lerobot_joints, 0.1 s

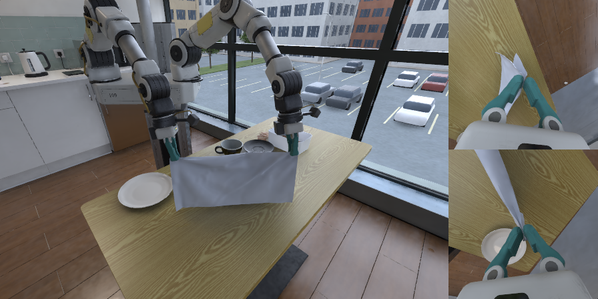R joints -40 56 4 74 -5 35 131, 474 197 966, 19 17 -97, 98 6 21, 1. L joints 60 54 24 83 -33 34 -108, 446 548 965, 19 18 -97, 98 7 20, 1. Torso joints 754. Camera 994 358 1288, -86 -3 -50, -2 100 -2
{"right_j1.pos": -40.0, "right_j2.pos": 56.0, "right_j3.pos": 3.5, "right_j4.pos": 73.7, "right_j5.pos": -4.9, "right_j6.pos": 35.2, "right_j7.pos": 130.6, "right_grip.pos": 2, "left_j1.pos": 60.0, "left_j2.pos": 54.1, "left_j3.pos": 23.6, "left_j4.pos": 82.6, "left_j5.pos": -32.9, "left_j6.pos": 34.3, "left_j7.pos": -107.6, "left_grip.pos": 2, "t1.pos": 753.6}

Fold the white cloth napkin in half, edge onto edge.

{"right_j1.pos": -38.1, "right_j2.pos": 56.4, "right_j3.pos": 3.4, "right_j4.pos": 68.6, "right_j5.pos": -4.9, "right_j6.pos": 33.4, "right_j7.pos": 128.3, "right_grip.pos": 0, "left_j1.pos": 57.4, "left_j2.pos": 53.6, "left_j3.pos": 23.6, "left_j4.pos": 78.7, "left_j5.pos": -33.3, "left_j6.pos": 32.0, "left_j7.pos": -105.6, "left_grip.pos": 0, "t1.pos": 753.5}
